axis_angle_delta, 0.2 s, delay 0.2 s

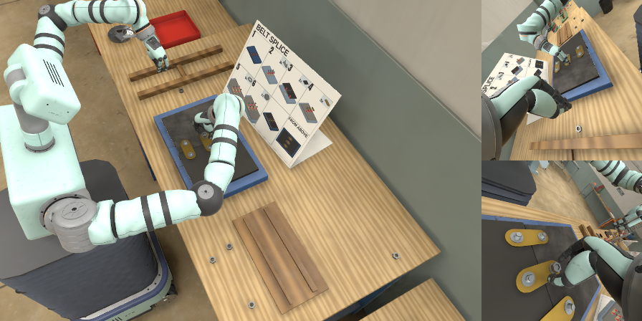R 519 15 913, 1 0 -100, -52 85 0, 19, tips 12 18 105, 13 61 106, 5 37 62. L 471 271 1004, -1 1 -100, -42 91 1, 0, tips 11 -40 102, 18 -37 104, 3 -41 105. Base. Camera 290 -717 1887, 25 50 -83, 90 -44 0

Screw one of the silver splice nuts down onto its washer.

right position: 0.0 0.2 0.0; rotation: 0.00 0.02 1.00 18.9; gripper: 1.9; thumb: 0.0 0.0 0.0; index: 0.0 0.1 0.0; middle: 0.0 0.0 0.0
left position: 0.0 0.0 0.0; rotation: -0.99 -0.02 -0.10 0.1; thumb: 0.4 -0.7 -0.3; index: -0.1 0.4 -0.2; middle: 0.1 0.4 -0.2
